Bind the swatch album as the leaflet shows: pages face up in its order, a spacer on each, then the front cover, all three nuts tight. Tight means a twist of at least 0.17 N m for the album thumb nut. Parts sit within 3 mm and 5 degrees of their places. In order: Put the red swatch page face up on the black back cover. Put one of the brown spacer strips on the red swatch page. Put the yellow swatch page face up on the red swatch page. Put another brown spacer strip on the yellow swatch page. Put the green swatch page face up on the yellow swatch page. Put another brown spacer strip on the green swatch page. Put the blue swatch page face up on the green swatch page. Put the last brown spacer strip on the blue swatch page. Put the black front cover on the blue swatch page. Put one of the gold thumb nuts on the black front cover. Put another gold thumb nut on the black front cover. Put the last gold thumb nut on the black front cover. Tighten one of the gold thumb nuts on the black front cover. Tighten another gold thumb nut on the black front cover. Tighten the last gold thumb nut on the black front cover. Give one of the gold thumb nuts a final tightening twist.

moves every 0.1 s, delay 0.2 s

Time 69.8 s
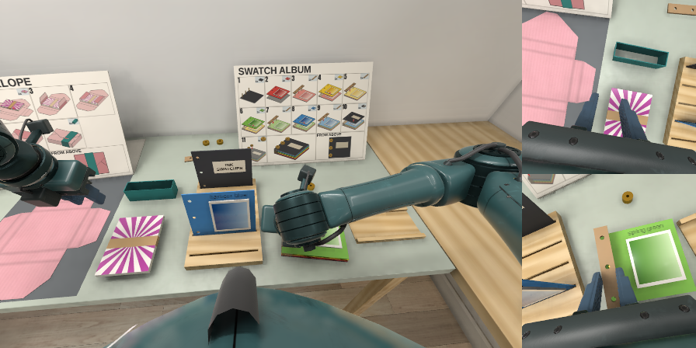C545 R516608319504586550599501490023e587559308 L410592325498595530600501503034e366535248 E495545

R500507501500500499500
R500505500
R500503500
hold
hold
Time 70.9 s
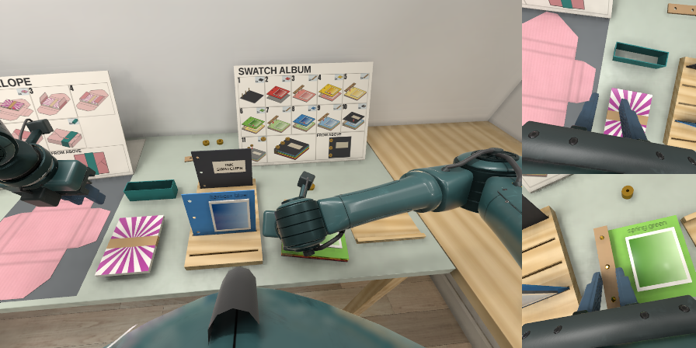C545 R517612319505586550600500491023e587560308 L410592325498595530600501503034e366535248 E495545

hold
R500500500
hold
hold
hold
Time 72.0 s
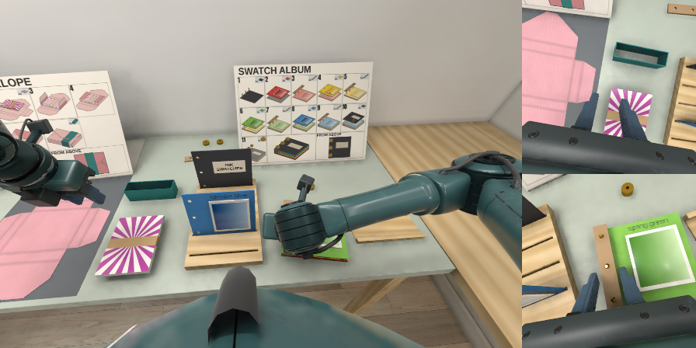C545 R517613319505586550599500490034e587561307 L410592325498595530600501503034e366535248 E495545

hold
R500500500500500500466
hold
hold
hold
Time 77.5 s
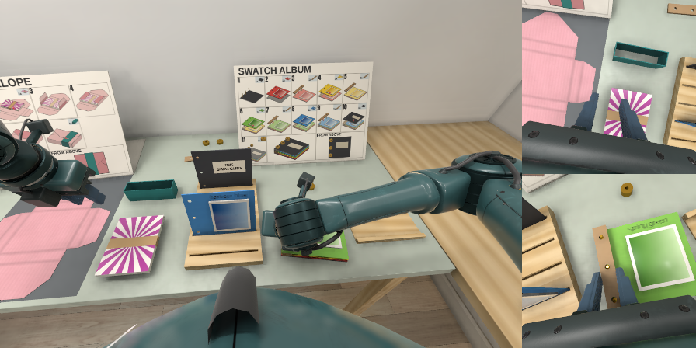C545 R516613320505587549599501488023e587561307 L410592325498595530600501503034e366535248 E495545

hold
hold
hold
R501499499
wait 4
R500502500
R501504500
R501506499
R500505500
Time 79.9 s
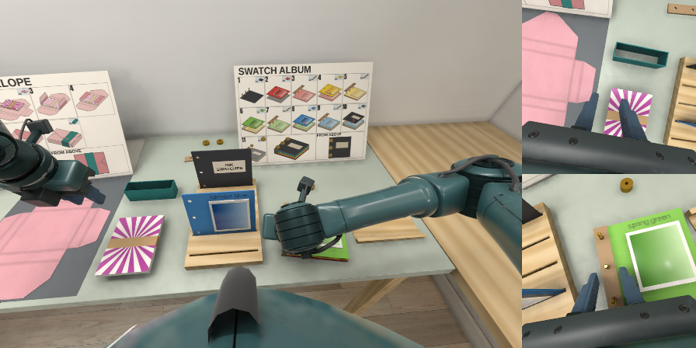C545 R517615320505587549599501489034e587563307 L410592325498595530600501503034e366535248 E495545

R500493498e500494503
R500486496500499501500
R498480497501492503505
R497479498502484505500
R495483501503473509500
R493490504503465512497
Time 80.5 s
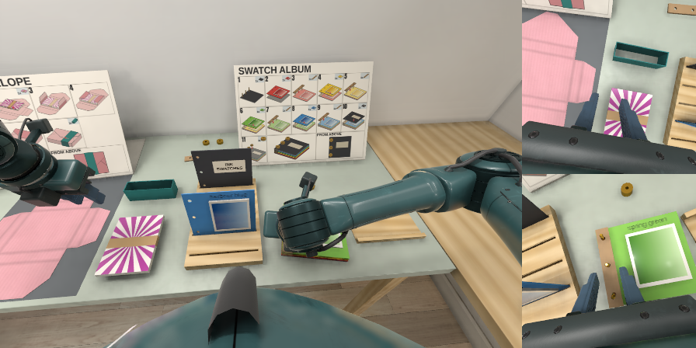C545 R516609318499586550600504496039e592558306 L410591325498595530600501503034e366535248 E495545

R493492505503461514500
R493492503503460514500e546478464
R494493502503463513500
R494494501503466512500e522478480
R496495501502470510500e511479490
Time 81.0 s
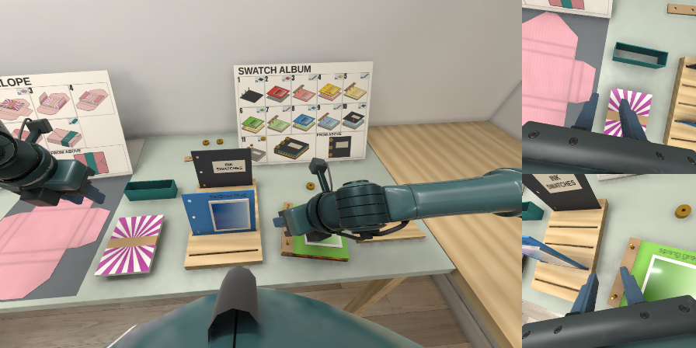C545 R514604320456580541584521550036e611550293 L410591325498595530600501503034e366535248 E495545

R497494502502475509500e506481496
R498495502502479508500e501491499
R499495501502480507500e501503498
R499495500502479507500e501518496
R498495499502475508500e499529497
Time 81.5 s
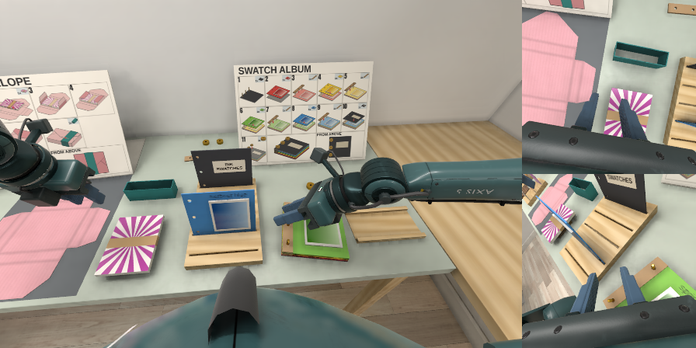C545 R512601321428568514545529584036e617541288 L410591325498595530600501503034e366535248 E495545

R499495498502473509500e494529501
R500493498503469511500e488524508
R501491498503464513500
R501491498503463514500
R501491499503463515500
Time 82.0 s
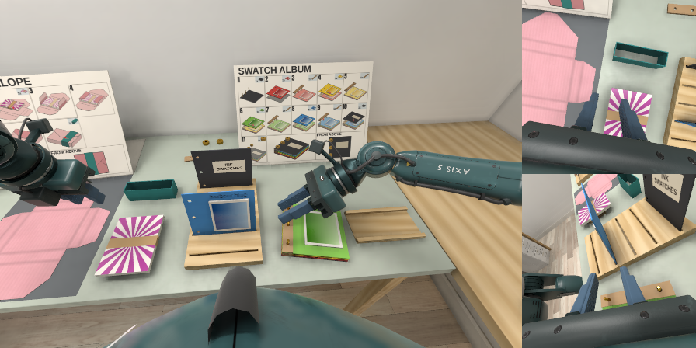C545 R512599321420555478493529596036e613555290 L410591325498595530600501503034e366535248 E495545

R499493499503472515500
R496495500502484515500
R492498500499499514500
R487499502496513515500
R484500503495523515500
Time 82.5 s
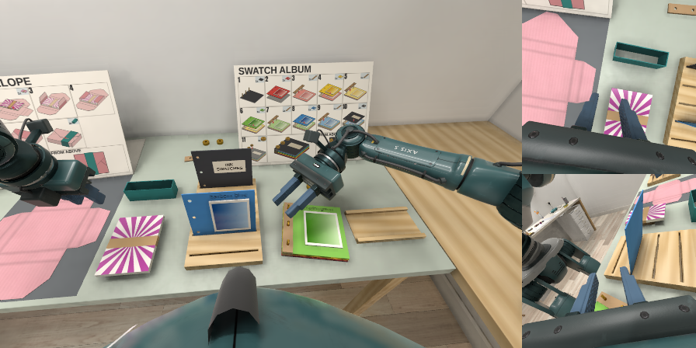C545 R512595321427539444445516582036e602562298 L410592325498595530600501503034e366535248 E495545

R483500504494527515500e519518472
R484499504493527515500e516518472
R487500504494524513500
R491500503495518510500
R494499503497512507500
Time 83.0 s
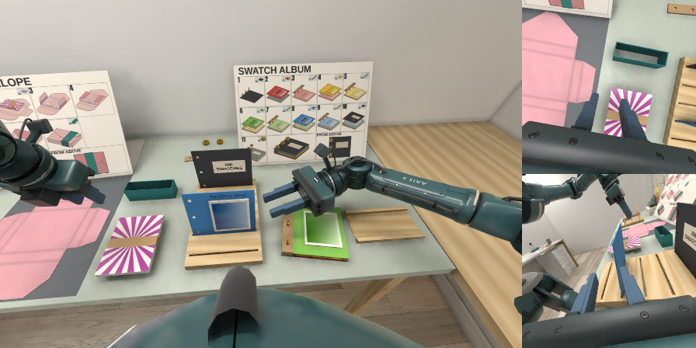C545 R503595323403509476478513597036e609573284 L410591325498595530600501503034e366535248 E495545

R496499502498507504500
hold
hold
hold
R494500498502500500500
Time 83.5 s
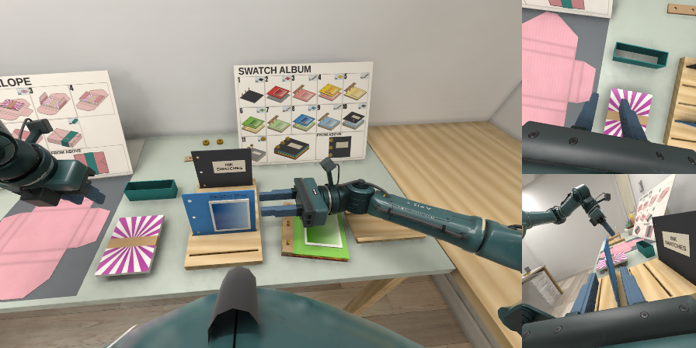C545 R501595324400500492492516598036e610576280 L410591325498595530600501503034e366535248 E495545

R488500496504500501484
R482500495
R480500497501500500500
R483500498
R488500499
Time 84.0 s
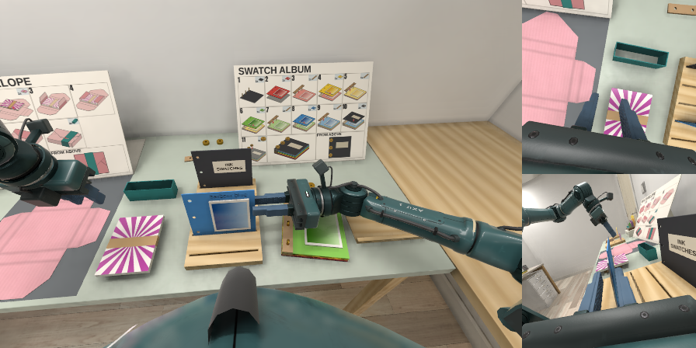C545 R495595322400499492492512599020e608578281 L410591325498595530600501503034e366535248 E495545

hold
hold
R500500500
R500500500500500500480
hold
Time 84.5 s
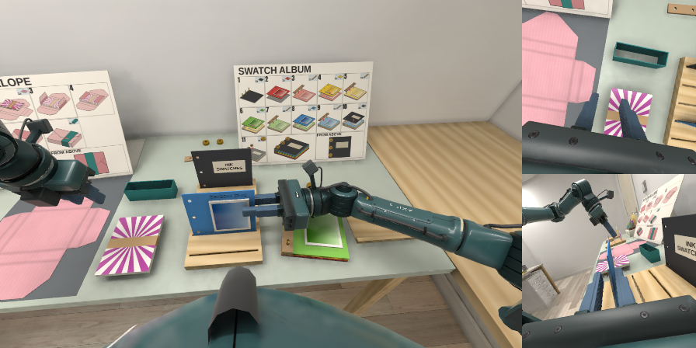C545 R491595322400500492492512599020e605580283 L410591325498595530600501503034e366535248 E495545

hold
hold
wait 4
R500496501
R500490501
R502482502
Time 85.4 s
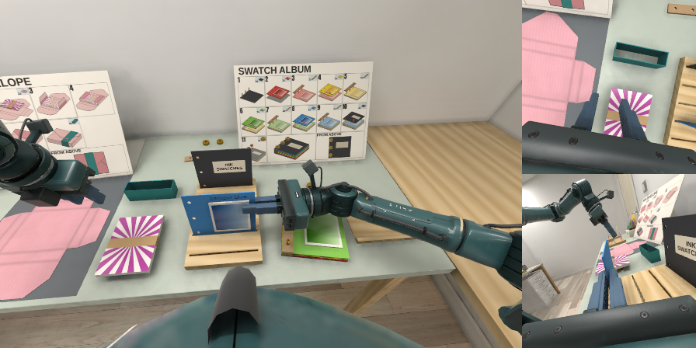C545 R491595322400500492492512599005e605580283 L410591325498595530600501503034e366535248 E495545

R506477503
R518476505
R530479505
R544486506e525480484
R550493505e526480480
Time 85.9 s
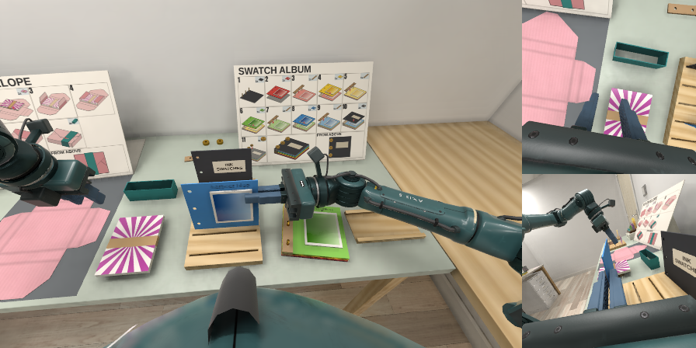C545 R496585324400500492492512599005e611573282 L410592325498595530600501503034e366535248 E495545

R554498505
R553500503498500500500
R549502503493501500500
R541505504486503499500
R531509504477505497500
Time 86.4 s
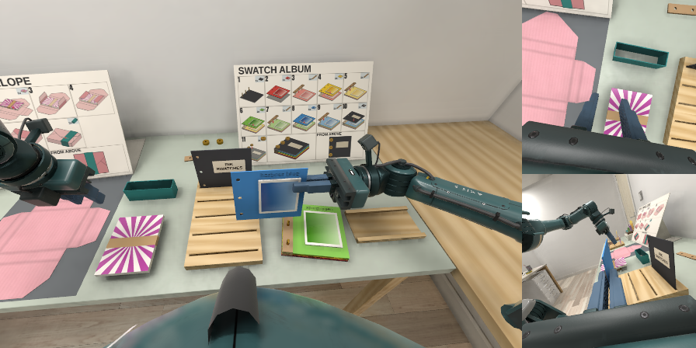C545 R522582326400500492493514599005e622563271 L410591325498595530600501503034e366535248 E495545

R520511503470506496500
R515513503465507496500
R512514502464508496500
R512515501464508495500
R512515501463508495500
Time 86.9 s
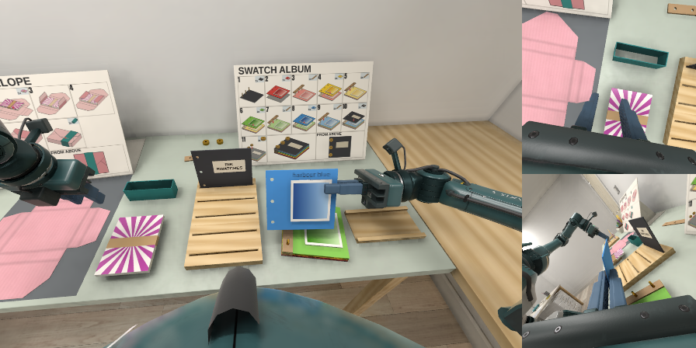C545 R535586327400503501502554584005e626558266 L410591325498595530600501503034e366535248 E495545

R512515501463508495500
R512515501463508496500
R512515501465507496500
R510516501469506496500e501493501
R507517500478505497500
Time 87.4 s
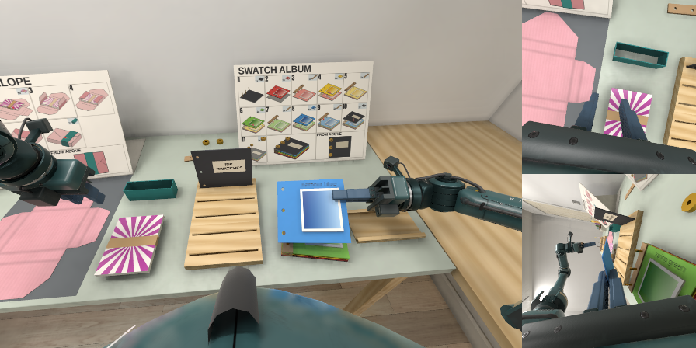C545 R542594327402516510518595526005e629553263 L410591325498595530600501503034e366535248 E495545

R504516500488503498500
R501513500495501499500
R500508500
R500504500
hold
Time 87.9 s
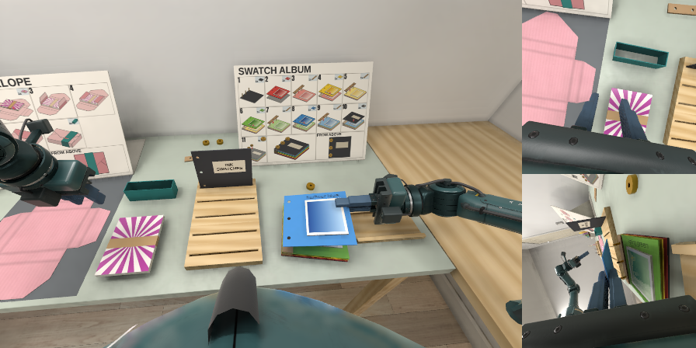C545 R545602327403522510522598497005e628554264 L410592325498595530600501503034e366535248 E495545

hold
R500501501500500501500
R500503501500500502500
R500505501
R500507501
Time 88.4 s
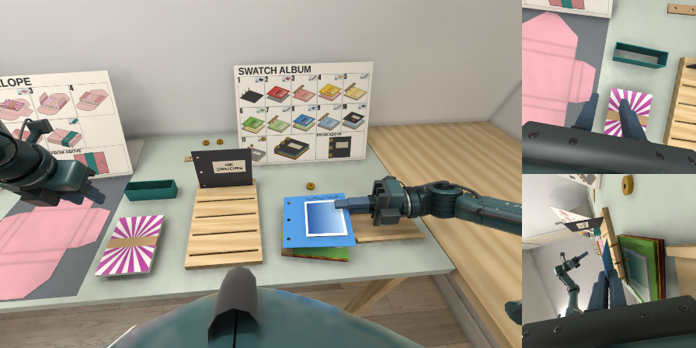C545 R545603328403521510521598497005e628555265 L410592325498595530600501503034e366535248 E495545

R500507501
R500505501
R500502500
hold
hold
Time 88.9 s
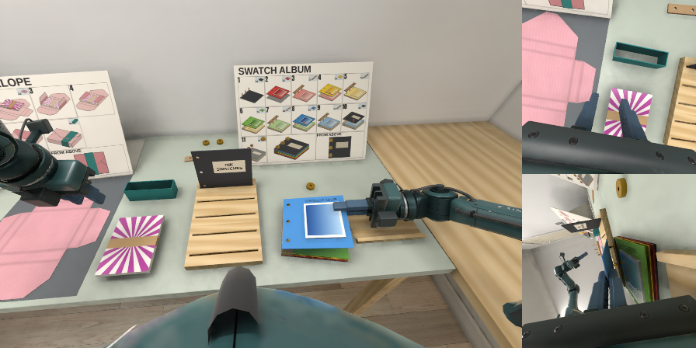C545 R545606328403520510520598497005e627556266 L410592325498595530600501503034e366535248 E495545

hold
R500502500499501498500
R499504500499501497514
R499504500500500497505
R499502500500500498524
R499501500
hold
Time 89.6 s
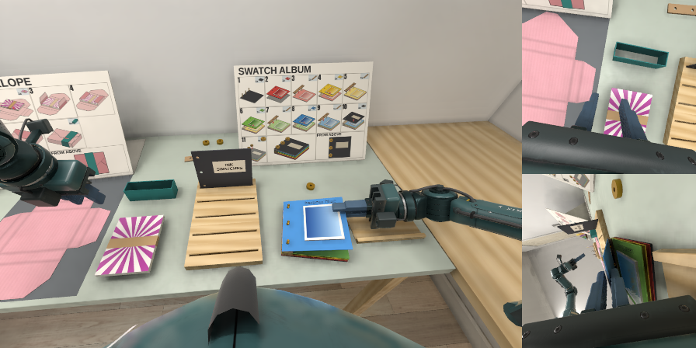C545 R544607328404524511524597497010e627556265 L410592325498595530600501503034e366535248 E495545

hold
R500501500500500501513
hold
R500500500500500500500
hold
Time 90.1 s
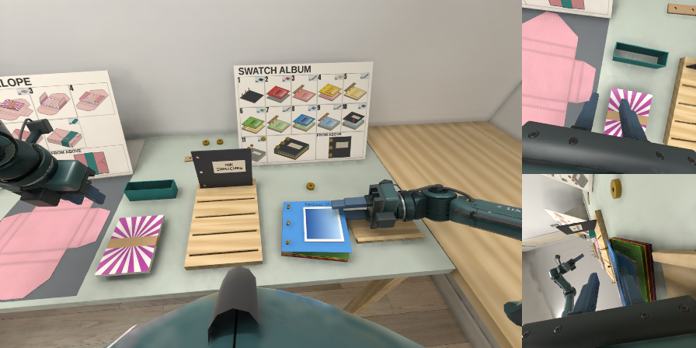C545 R544608328404524511524597497037e627556266 L410592325498595530600501503034e366535248 E495545

hold
hold
R505500500
R510499499
R518497498
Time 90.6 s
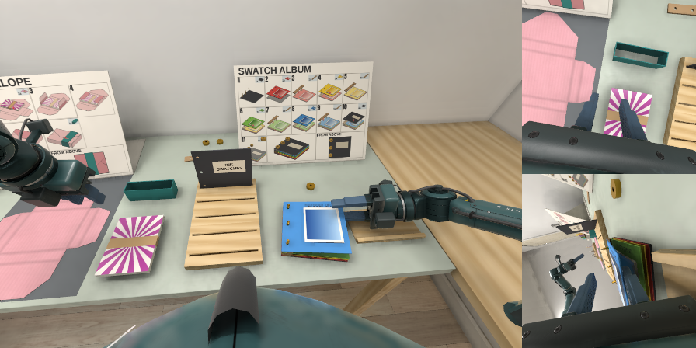C545 R544608328404524511524597497042e627556266 L410592325498595530600501503034e366535248 E495545

R523493498
R524486498
R519482498
R510487499
R503495500
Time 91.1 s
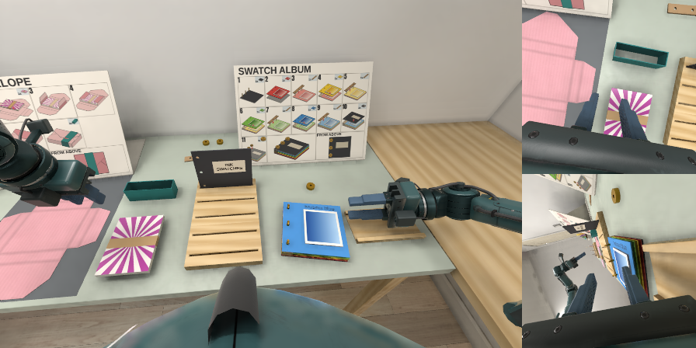C545 R555603327404524511524597497042e630551261 L410592325498595530600501503034e366535248 E495545

hold
hold
hold
B508500500
B523500500
B540500500
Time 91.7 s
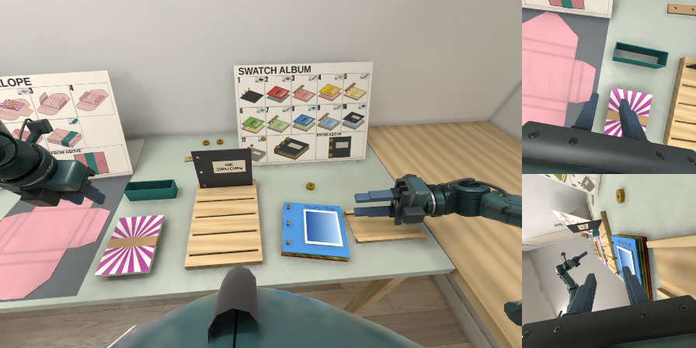C545 R556601327404524511524597497042e630550260 L410592325498595530600501503034e366535248 E495545

B551500500
B556500500
B553500500
B545500500
B531500500
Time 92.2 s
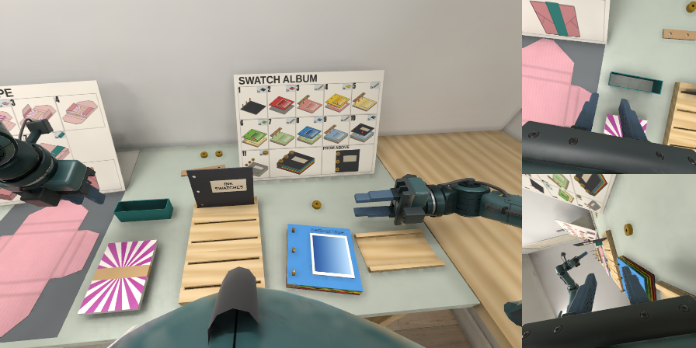C545 R556601327404524511524597496042e630550263 L410592325498595530600501503034e366535250 E495545

B514500500
hold
hold
hold
hold
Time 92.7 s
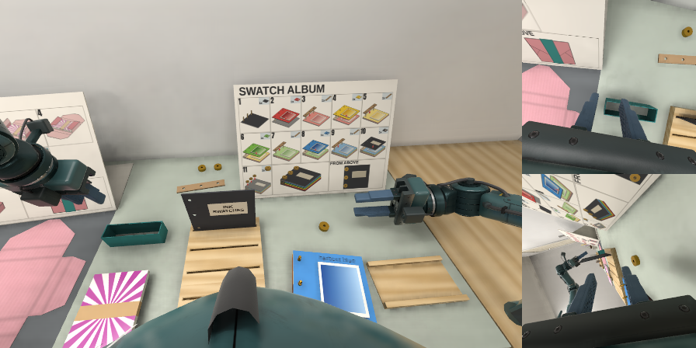C545 R556601327404524511524597496042e630550260 L410592325498595530600501503034e366535248 E495545

hold
hold
L504501503500495500500
L509503508499489500500
L516507516498480500500
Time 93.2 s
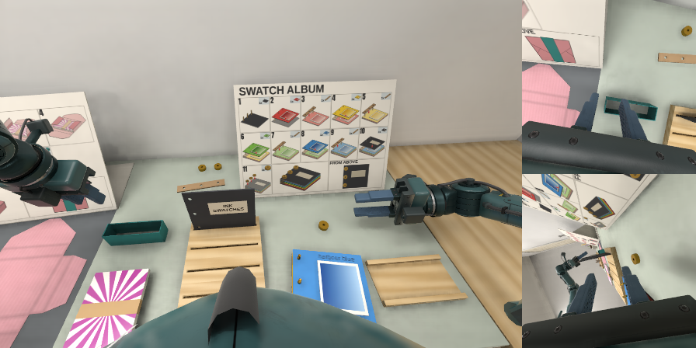C545 R556601327404524511524597497042e630550260 L411592325497595530600501505034e366535249 E495545

L523510523497470500500
L530514529497461500500
L534516533497456500500
L535515534499454502500e546503566
L537514534500453503500e552504560
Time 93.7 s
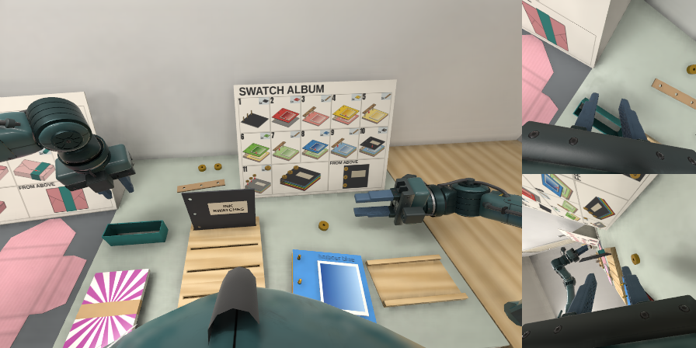C545 R556601327404524511524597497042e630550260 L421597336485596521586502551034e374535268 E495545

L538514534503454505500e558506554
L538516533504455507500
L536514531505457508500
L533513529505461508500
L526517523504470507500
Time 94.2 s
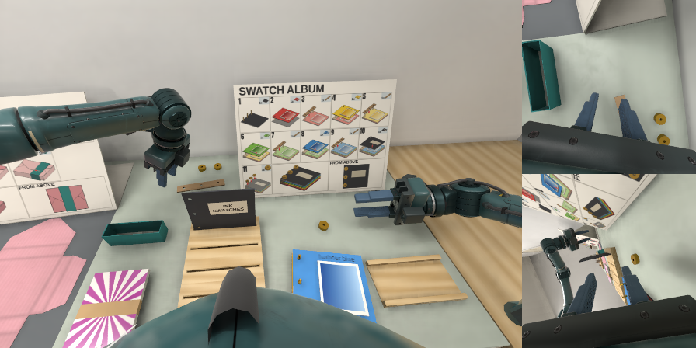C545 R556601327404524511524597496042e630550260 L440605353466594503520504598034e402539298 E495545

L517522516503480505500
L507521508502489502500
L502517503
L500510501
hold
